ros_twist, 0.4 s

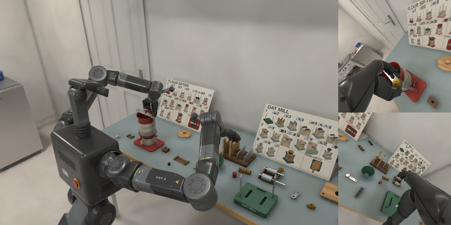R 459 -381 272, 0 0 -100, 100 0 0, 96, tips 13 -27 114, 21 122 114, 4 122 115, -13 123 111, -29 119 91. L 531 156 246, -1 3 -100, -36 -93 -2, 33, tips 15 -23 125, 24 -70 125, 7 -71 126, -10 -41 66, -21 -39 60. Base. Camera -407 -965 991, 61 64 -46, 70 -71 -6

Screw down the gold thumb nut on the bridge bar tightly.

right_twist: {linear: {x: 0.001, y: 0.000, z: -0.001}, angular: {x: 0.00, y: 0.00, z: 0.00}}
right_gripper: {position: 0.096}
right_thumb: {thumb_x: 0.000, thumb_y: 0.000, thumb_z: 0.000}
right_index: {index_x: 0.000, index_y: 0.000, index_z: 0.000}
right_middle: {middle_x: 0.000, middle_y: 0.000, middle_z: 0.000}
right_ring: {ring_x: 0.000, ring_y: 0.000, ring_z: 0.000}
right_little: {little_x: 0.000, little_y: 0.000, little_z: 0.000}
left_twist: {linear: {x: -0.001, y: -0.001, z: -0.001}, angular: {x: 0.00, y: -0.01, z: 1.28}}
left_gripper: {position: 0.033}
left_thumb: {thumb_x: 0.000, thumb_y: 0.000, thumb_z: 0.000}
left_index: {index_x: 0.000, index_y: 0.000, index_z: 0.000}
left_middle: {middle_x: 0.000, middle_y: 0.000, middle_z: 0.000}
left_ring: {ring_x: 0.000, ring_y: 0.000, ring_z: 0.000}
left_little: {little_x: 0.000, little_y: 0.000, little_z: 0.000}
cmd_vel: {linear: {x: 0.000, y: 0.000}, angular: {z: 0.000}}
